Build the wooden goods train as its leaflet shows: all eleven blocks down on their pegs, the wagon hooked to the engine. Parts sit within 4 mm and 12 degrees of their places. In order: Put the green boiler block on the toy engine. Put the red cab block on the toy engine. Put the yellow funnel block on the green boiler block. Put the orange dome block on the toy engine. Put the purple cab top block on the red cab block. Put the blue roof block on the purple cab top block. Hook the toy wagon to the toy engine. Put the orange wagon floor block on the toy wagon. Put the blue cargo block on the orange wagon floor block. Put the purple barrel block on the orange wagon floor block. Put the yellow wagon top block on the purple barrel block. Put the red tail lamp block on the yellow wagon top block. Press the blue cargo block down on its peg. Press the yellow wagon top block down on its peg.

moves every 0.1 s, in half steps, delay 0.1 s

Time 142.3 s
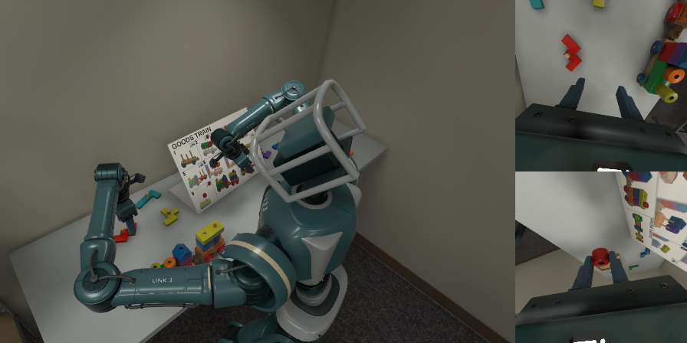C541 R508692469545583531445499584029e542623495 L413697399500600501570501428058e433655327

R453492388498516502500e421494440
R448490389498516502500e422498434
R449490387498516500500e425502429
R451492385498516500500e429504423
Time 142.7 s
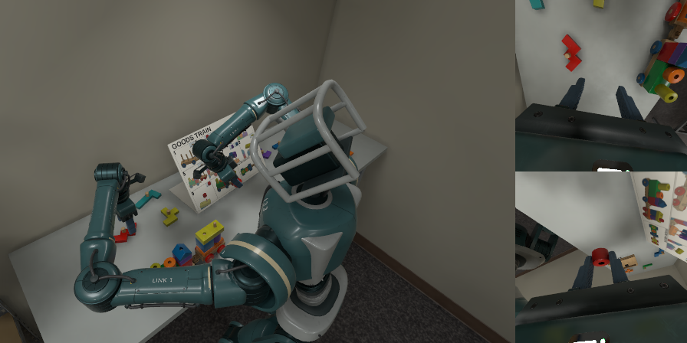C541 R498689446548584526455498589029e525622482 L413697399500600501570501428058e433655327

R453494386498516500500
R453494384498516500500
R456498388500516500500
R460506399500514502500
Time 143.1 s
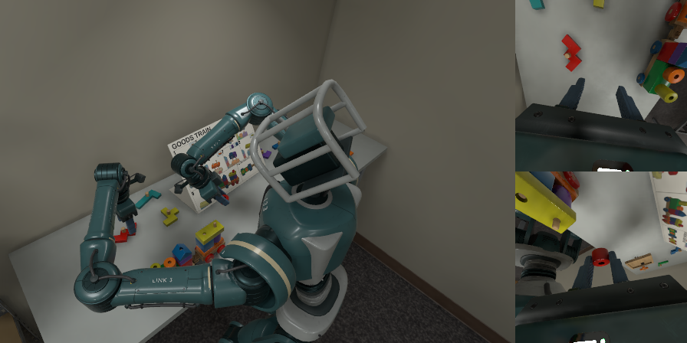C541 R488688423551583520465499594029e511623466 L413697399500600501570501428058e433655327

R470516422498512502500
R480522449498508502500
R491516476
hold
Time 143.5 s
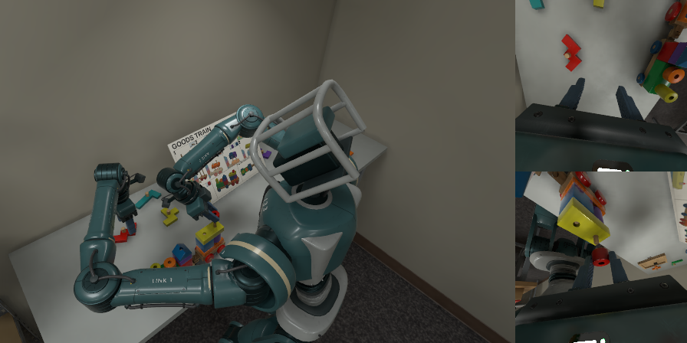C541 R483691408552584516472499596029e504627453 L413697399500600501570501428058e433655327

hold
hold
hold
R498508500
R498518500
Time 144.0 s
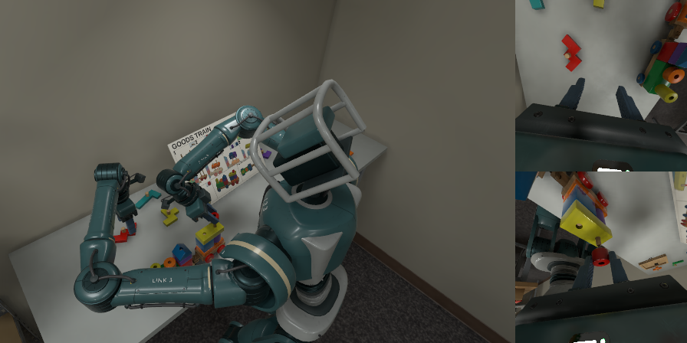C541 R482691408552584516472499596029e504628452 L413697399500600501570501428058e433655327

R498526500
R500530500
R500530500
R500534500500500500500
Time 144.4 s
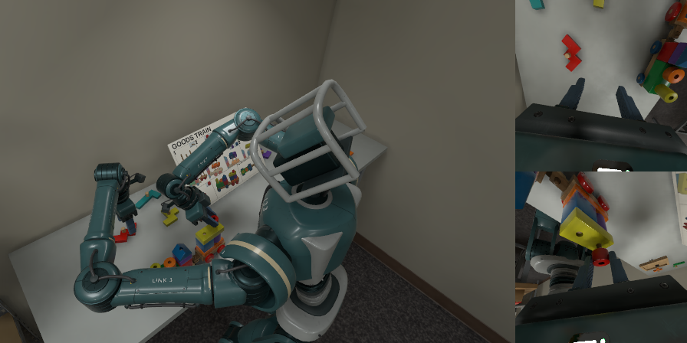C541 R482695408552584516472499596029e503630452 L413697399500600501570501428058e433655327

R502532500500500500500
hold
hold
hold
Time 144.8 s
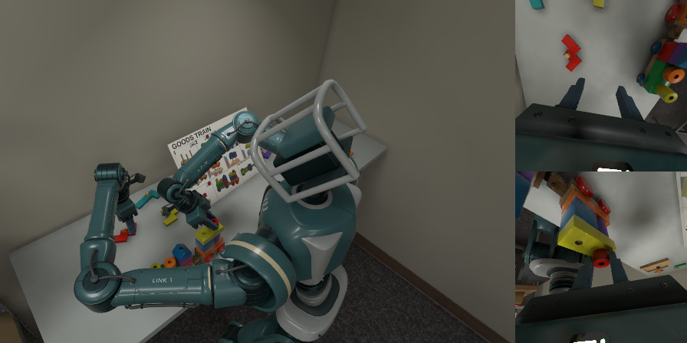C541 R482699408552584516472499596029e502633452 L413697399500600501570501428058e433655327

R500502500499500504500
R498500500498500508500
R498500502497500512500
R498500502495500515500e513478515
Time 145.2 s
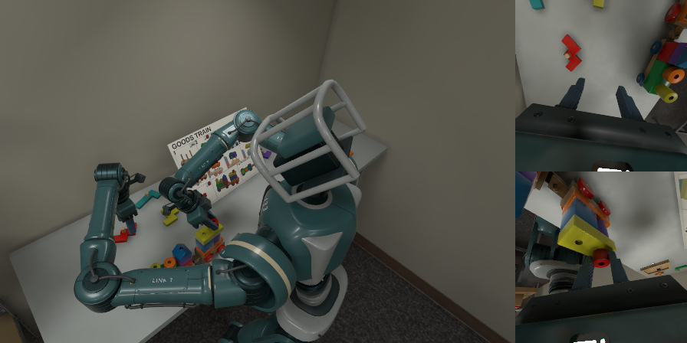C541 R482700408549586515472499596029e502632453 L413697399500600501570501428058e433655327

R500500502495500513500
R500500500498500510500
hold
R500502500
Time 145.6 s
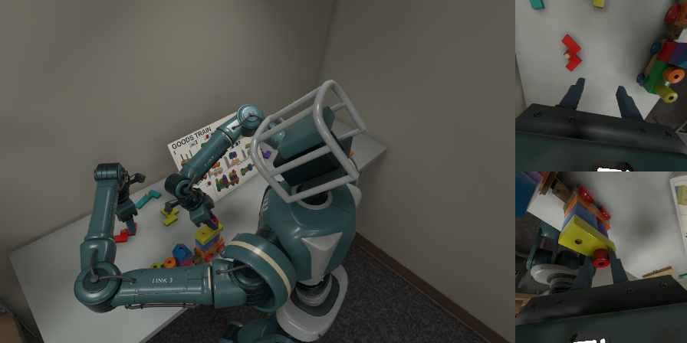C541 R482700408542590513472499596029e504628456 L413697399500600501570501428058e433655327

hold
hold
hold
R500500500500500500514
hold
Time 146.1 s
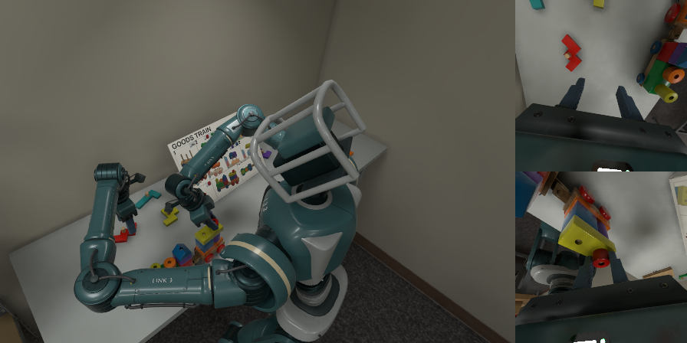C541 R482700408542590513473499596029e505628456 L413697399500600501570501428058e433655327

hold
hold
hold
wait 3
R500480502
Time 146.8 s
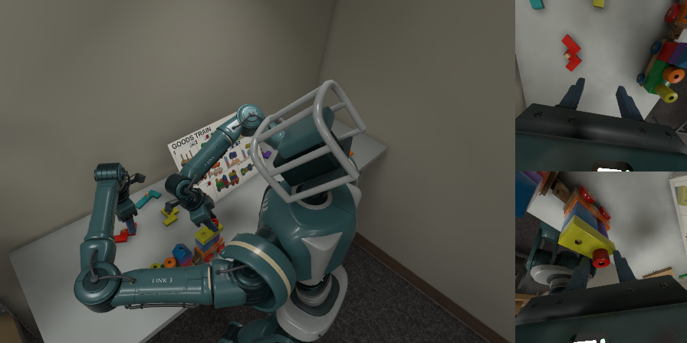C541 R482700408542590513473499596043e505628456 L413697399500600501570501428058e433655327

R503460507500500500507
R514444521
R528442541500500500514
R541448564
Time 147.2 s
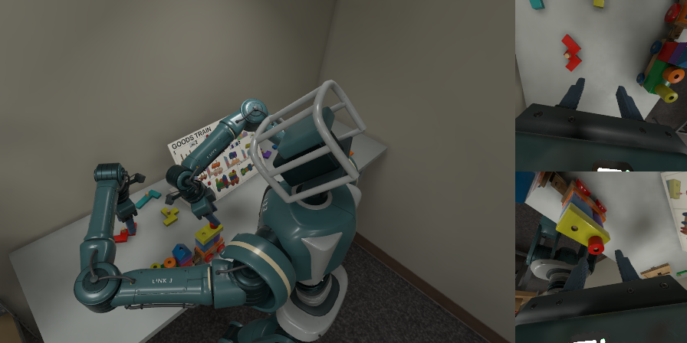C541 R484692411541590513472499596054e507625458 L413697399500600501570501428058e433655327

R551458576
R551470578
R546476571
R537482557
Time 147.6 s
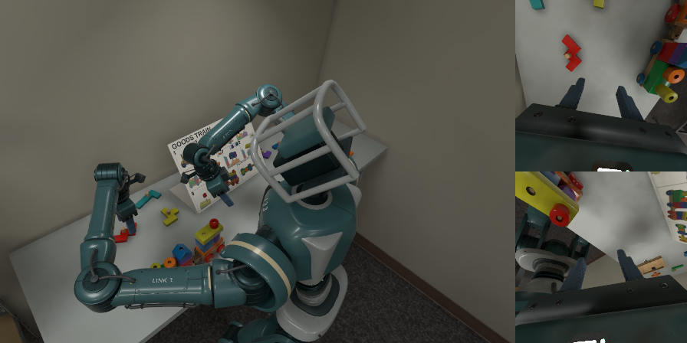C541 R494684426541590513473499596057e518618472 L413697399500600501570501428058e433655327

R526488540e534488530
R514494521e519492514
R505498507e505496503
hold
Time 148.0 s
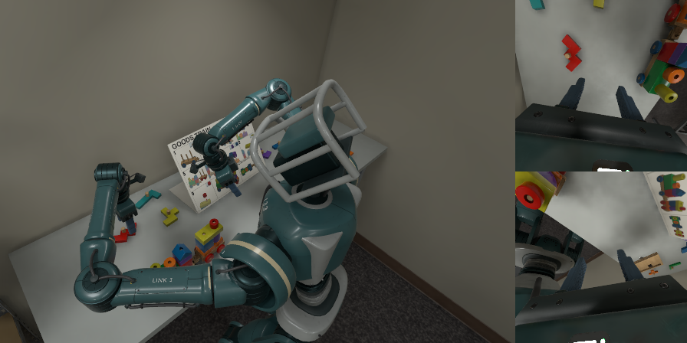C541 R498681434541590513473499596057e526616479 L413697399500600501570501428058e433655327

hold
R495494493499496504504
R487488485496490507503
R476492470495482513500
R467502456494476517500
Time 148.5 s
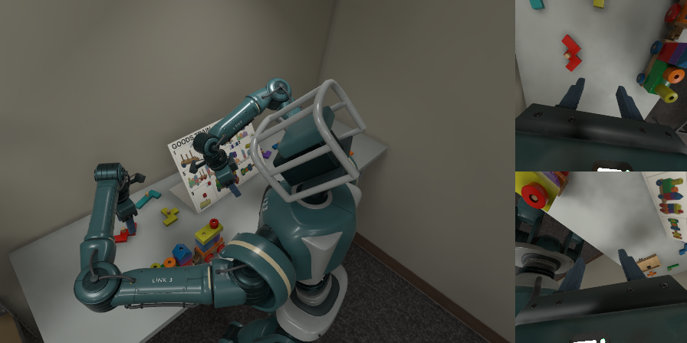C541 R497680432539591513469499595060e526615478 L413697399500600501570501428058e433655327

R460510446491474521500
R456516446490472520504
R458520446487472522500
R463524445488472520500
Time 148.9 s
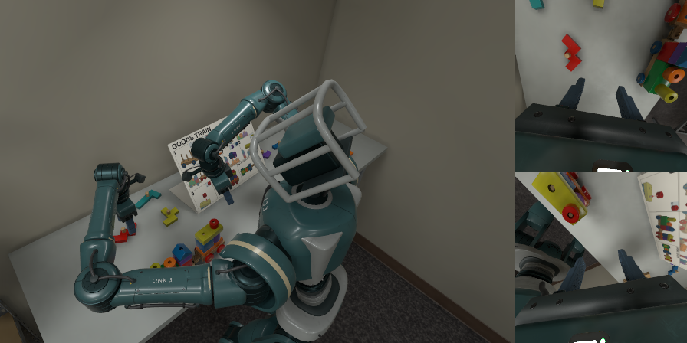C541 R490682423524596514453499588062e521616473 L413697399500600501570501428058e433655327

R463524445488472520500e480510479
R462526447486472519500e479512481
R465526452486474517500
R473530455486476515500
